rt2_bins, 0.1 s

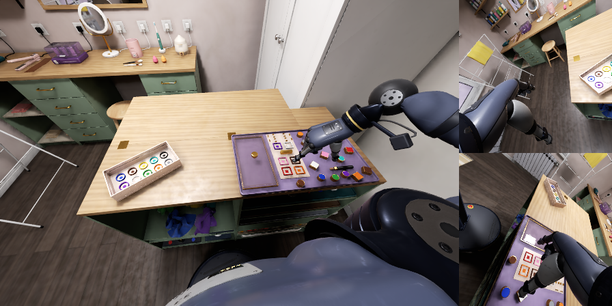R 290 -383 141, -5 -13 -99, 43 89 -13, 72, tips 15 -12 123, 15 105 124, 7 44 75, -10 40 67, -22 39 60. L 380 421 309, 0 0 -100, -97 -26 0, 96, tips 15 12 123, 21 -106 124, 4 -106 125, -13 -107 122, -28 -104 102. Camera 120 -28 534, 58 -23 -78, -37 -93 0

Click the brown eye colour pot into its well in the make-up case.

0 127 129 125 132 126 129 65 128 128 128 128 128 128 128 128 128 128 128 128 128 128 128 128 128 128 128 128 128 0 128 128 128 128 128 128 128 128 128 128 128 128 128 128 128
